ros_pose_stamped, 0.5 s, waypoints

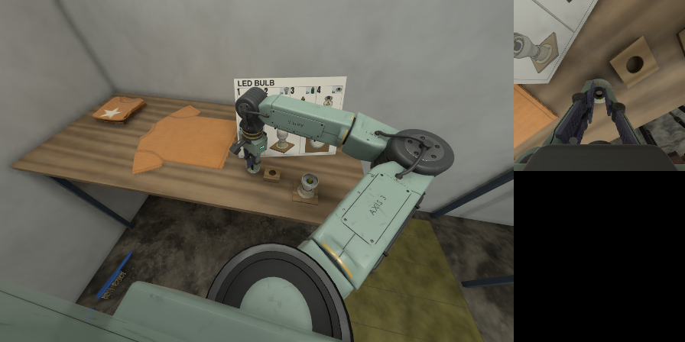R 638 127 53, 0 0 -100, -59 -81 0, 17. Base. Camera 230 18 541, 61 14 -78, 23 -97 0
pose: {position: {x: 0.6385, y: 0.1270, z: 0.0532}, orientation: {x: -0.951, y: 0.309, z: -0.002, w: 0.001}}
gripper: {position: 0.0174}
base: {forward: 0.0000, left: 0.0000, turn_left: 0.000}

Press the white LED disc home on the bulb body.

pose: {position: {x: 0.6096, y: -0.0142, z: 0.1174}, orientation: {x: -0.995, y: 0.104, z: 0.001, w: -0.002}}
gripper: {position: 0.0001}
